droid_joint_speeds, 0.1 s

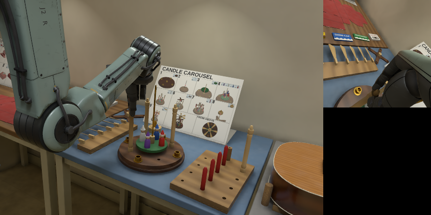R joints 2 -1 116 25 -83 -36, 526 90 194, 4 3 -100, 78 63 5, 5, tips 20 38 148, 22 70 150, 8 54 76, -14 51 67. Torso joints 780. Base. Camera -221 -413 527, 84 43 -34, 48 -87 7

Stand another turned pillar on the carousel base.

[0.00, 0.00, 0.00, 0.00, -0.01, 0.00, 1.00, -0.006, -0.045, 0.010, -0.008, 0.043, 0.013, 0.000, 0.000, 0.000, 0.000, 0.000, 0.000, 0.000, 0.000, 0.000, 0.00]
